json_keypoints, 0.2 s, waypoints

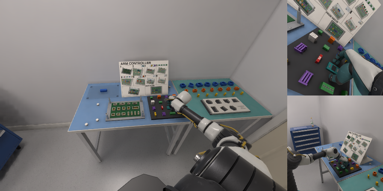R 429 -588 30, 0 0 -100, 87 -50 0, 41, tips 15 19 124, 23 75 126, 6 75 125, -10 40 66, -22 39 59. Base. Head -36 40. Camera 86 -56 687, 59 -45 -68, -59 -81 3
{"arm": {"points": [428.7, -587.8, 150.0, 402.6, -572.7, 29.8, 455.6, -603.1, 30.1], "thumb": [14.7, 18.9, 124.2], "index": [23.2, 74.9, 125.6], "middle": [6.1, 75.1, 125.3], "ring": [-9.7, 39.9, 66.0], "little": [-21.5, 39.3, 59.3]}, "base": [0.0, 0.0, 0.000], "head": [-0.627, 0.697]}

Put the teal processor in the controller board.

{"arm": {"points": [429.4, -588.3, 147.5, 402.2, -572.8, 27.6, 455.7, -603.1, 27.3], "thumb": [14.6, 18.6, 124.2], "index": [23.2, 75.1, 125.6], "middle": [6.1, 75.3, 125.3], "ring": [-9.8, 40.1, 66.3], "little": [-21.1, 39.3, 59.2]}, "base": [-0.4, -0.2, 0.001]}
